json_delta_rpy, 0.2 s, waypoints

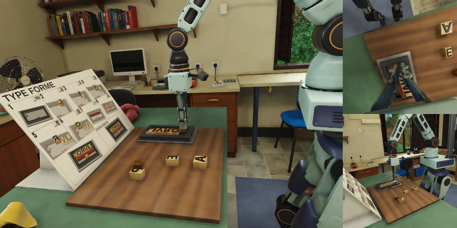R 465 113 951, 0 0 -100, -16 99 0, 7. Base. Camera 188 792 1241, 40 -85 -33, -91 -40 -9

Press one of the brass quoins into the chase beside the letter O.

{"arm": {"position": {"x": 0.0, "y": 0.0, "z": -9.0}, "grip": 0.06}, "base": {"forward": 0.0, "left": -0.1, "turn_left": 0.0}}
